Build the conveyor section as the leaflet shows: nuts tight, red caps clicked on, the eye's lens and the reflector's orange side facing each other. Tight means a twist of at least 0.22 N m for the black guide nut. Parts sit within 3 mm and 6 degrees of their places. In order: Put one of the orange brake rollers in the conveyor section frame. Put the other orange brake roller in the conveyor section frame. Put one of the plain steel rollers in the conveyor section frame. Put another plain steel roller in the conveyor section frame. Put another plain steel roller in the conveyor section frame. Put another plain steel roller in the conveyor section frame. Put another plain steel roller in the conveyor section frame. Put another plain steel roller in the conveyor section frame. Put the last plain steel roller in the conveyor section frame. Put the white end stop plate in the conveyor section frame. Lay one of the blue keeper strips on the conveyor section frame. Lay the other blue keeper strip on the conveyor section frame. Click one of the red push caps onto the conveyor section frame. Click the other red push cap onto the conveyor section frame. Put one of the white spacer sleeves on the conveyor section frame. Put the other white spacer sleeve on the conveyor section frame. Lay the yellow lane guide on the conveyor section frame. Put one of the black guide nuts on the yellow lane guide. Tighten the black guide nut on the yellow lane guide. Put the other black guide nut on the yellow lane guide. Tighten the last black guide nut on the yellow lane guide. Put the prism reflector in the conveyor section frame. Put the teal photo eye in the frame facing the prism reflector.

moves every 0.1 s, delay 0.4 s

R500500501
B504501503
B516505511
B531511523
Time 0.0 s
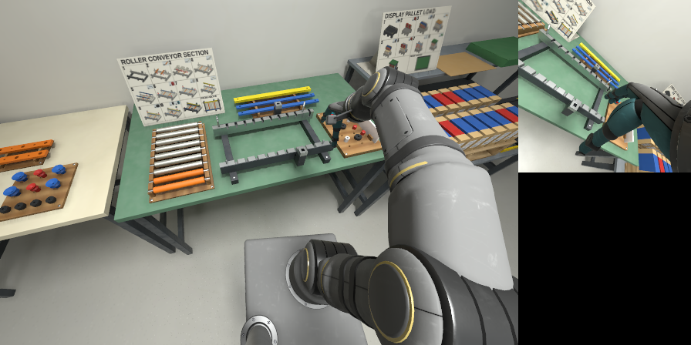C555 R548596352500600500493500600081t513490603i518589604m503589605e534549250

B544516533
B552519539
B556520541
B554519540
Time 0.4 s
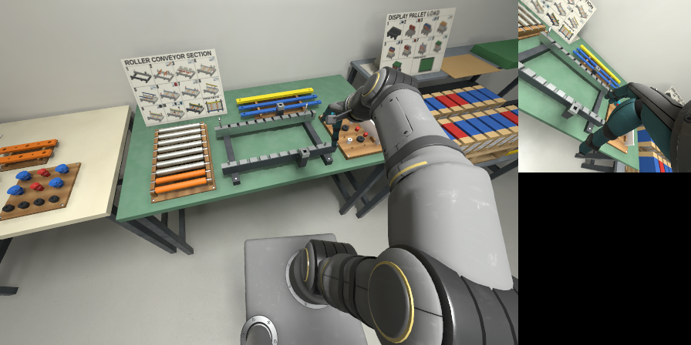C555 R548596353500600501493499600081t513490603i518589604m503589605e534549250

B547517535
B535512527
B520507515
hold
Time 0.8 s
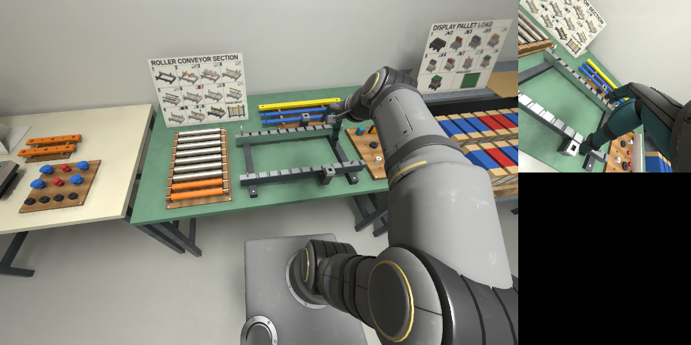C555 R548596352500600500493500600081t513490603i518589604m503589605e535549247

hold
hold
R501500501
hold
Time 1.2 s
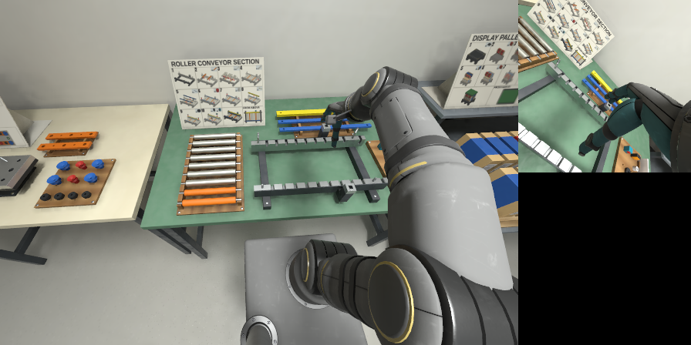C555 R548596352500600500493500600081t513490603i518589604m503589605e535549249

hold
hold
hold
Ri501500500m501500500
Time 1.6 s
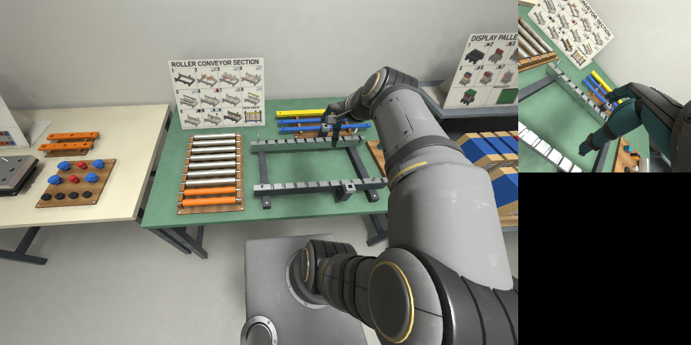C555 R548596352500600500493500600081t513490603i518589604m503589605e534549250

Ri502500500
Rm502500500
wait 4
R492496499t500502501i500495501m500497500
R482491496501500500500t500508501i500489501m500492500
R465489491502500500500t500512501i500486501m500488500
R451489488503500500500t500512501i500488500m500488500
R443491485504500500500i500489500m500488500
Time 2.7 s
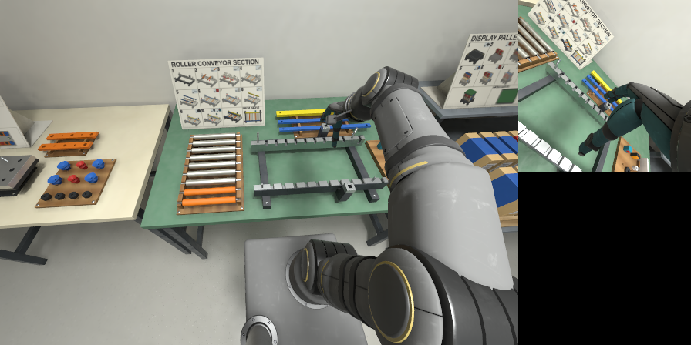C555 R548596352500600500493500600081t513490603i520589604m505589605e534549250

R443493486504500501500t500506499i500489500m500488500
R452496488t500503498i500489500m500488500
R465498491502500501500t500507499i500495500m500493500
R479499495t500510500i500496500m500495500
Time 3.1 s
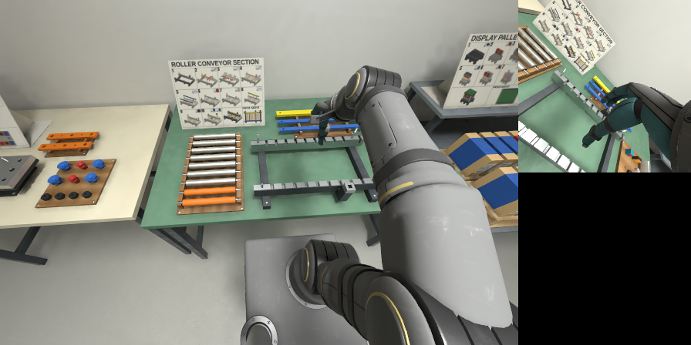C555 R539593350500600502493498600065t513499605i520575606m505578605e533550245

Rt500501500m500499500
Rt500508499i500494499m500494499
Rt500501500i500499500m500498500
Rt500505500i500501500
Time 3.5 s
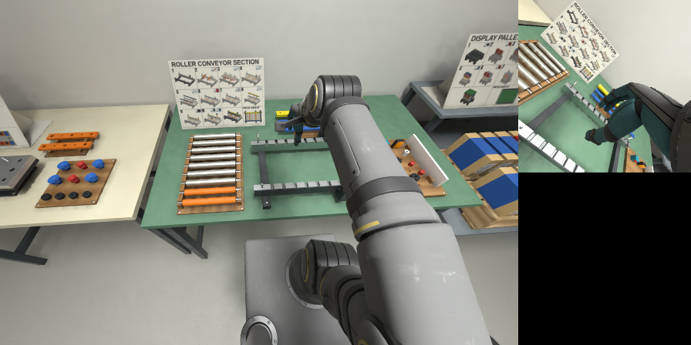C555 R521591345500600506493494600043t513508605i520563606m505564605e531553239

Rt500507499i500499499m500497499
Rt501518496i499492498m500492497
Rt500502500i500499500m500499500
R501500502t500496501i501504501m500504501
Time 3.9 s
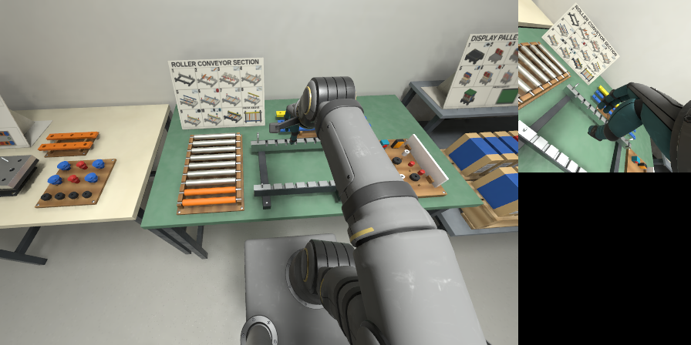C555 R519591345500600507493493600033t513514604i520559605m505561605e530554238

Ri501506501
Rm500503501
hold
hold
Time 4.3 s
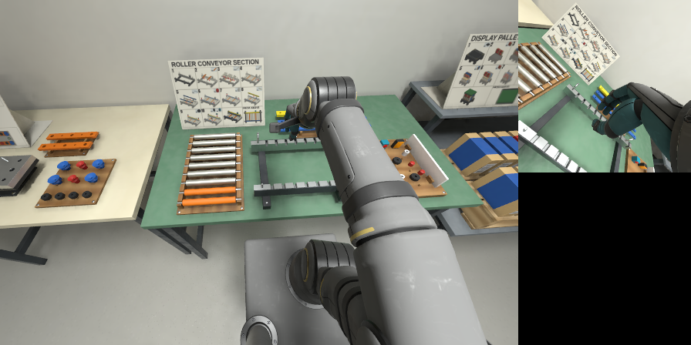C555 R519591345500600507493493600020t513524603i519556605m505557604e530554238

hold
R499503502498500500500
R497508502496502501500e505497506
R493516503494504501500e510494511
R488523503492506501500e515492516
R483531503490507501500e517490523
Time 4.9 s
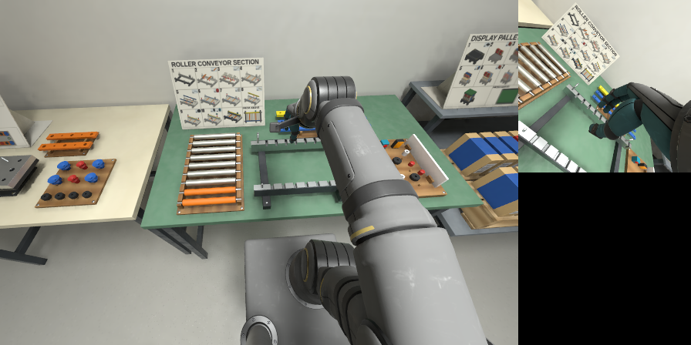C555 R519591345500600507493493600032t513517604i520561605m505561605e530553238

R478538503489508500500e517490530
R473543503489509497500e515490536
R468547503491510495500e510490542
R463550501495510492500e503491546
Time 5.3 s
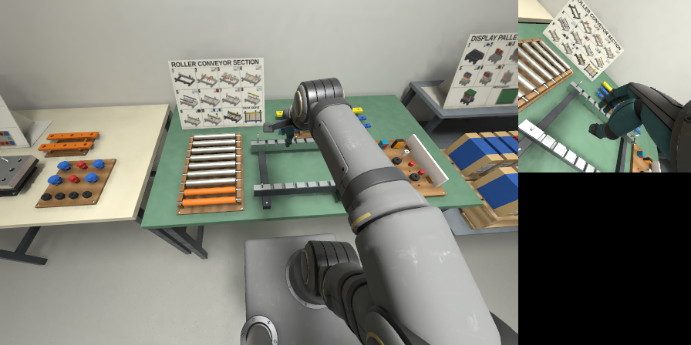C555 R517597345499600500498500600032t513517604i520561605m505561605e533552242

R458552500500509491500e494493547
R454552497505507490500e485496545
R449550494510504491500e475500542
R445547491514500493500
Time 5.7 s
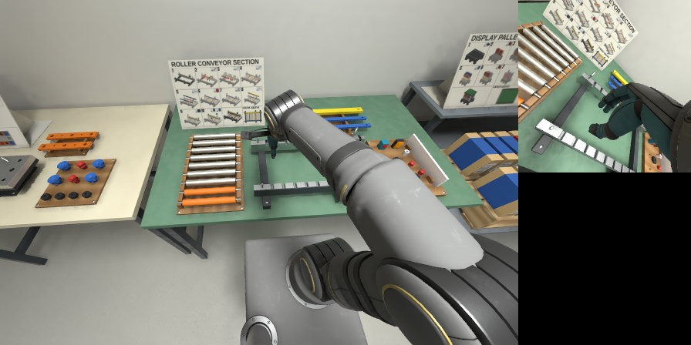C555 R509609346500599488507512599032t513517604i520561605m505561605e538548253

R441544487518497495500
R440540482519493499500e456509519
R440537478520491502500e455511510
R443532474519488506500e457512500
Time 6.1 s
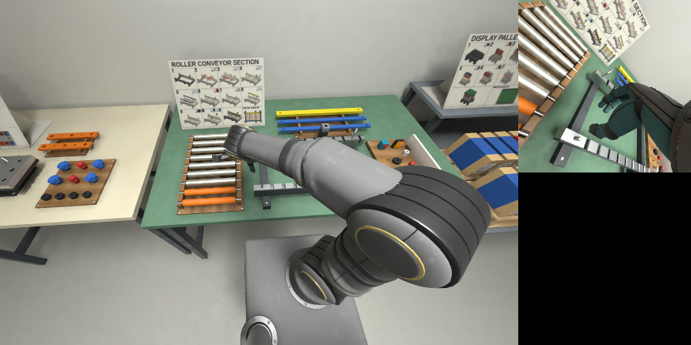C555 R492628345512599492517506598032t513517604i520561605m505561605e534547268

R448528472517487507500e461512495
R454523471514486508500e466511491
R462519473510487508500e472510490
R471514478507490507500e480508490
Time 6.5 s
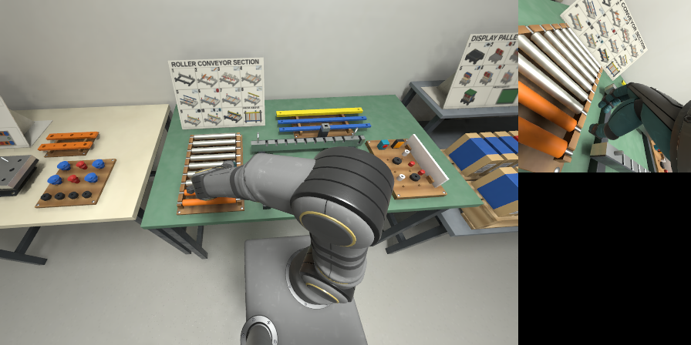C555 R473641340515598514510484598032t513517604i520561605m505561605e521549276

R481510484504493506500
R490505491503496504500
R496502496501498502500
hold
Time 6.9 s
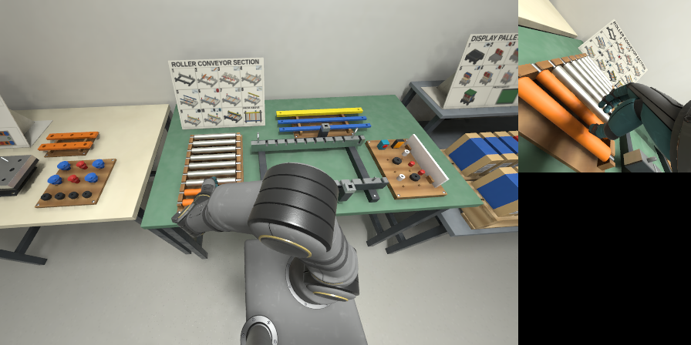C555 R458648332505595530498470595032t513517604i520561605m505561605e508553274

hold
R501499501
hold
R501501501
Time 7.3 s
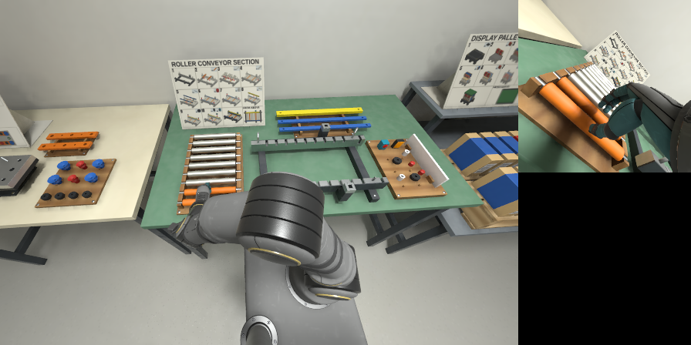C555 R453651328498594534494466594032t513517604i520561605m505561605e505555272

R501508502
R500516502
R500520502
R501520501
R501513501500499501500
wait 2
